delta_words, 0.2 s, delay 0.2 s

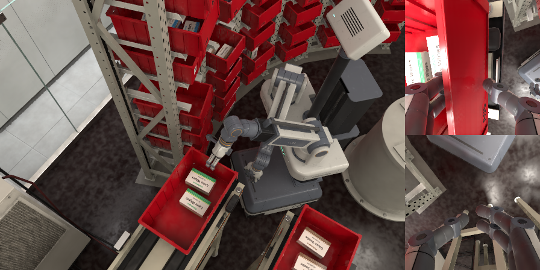R 260 1729 671, -13 99 1, 67 10 -73, 10, tips 0 -14 145, 12 13 146, -12 13 146. L 48 1331 580, -28 93 -22, 57 35 74, 25, tips 0 23 145, 12 -21 146, -12 -18 147. Camera 2442, 0 88 48, 100 0 0

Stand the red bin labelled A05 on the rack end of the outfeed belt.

R right 0 open 1t500500500i500500500m500500500 L right 11 up 63 away 33 tipnear 5 cw 2 tipleft 2 open 40t500516500i500475499m500474498
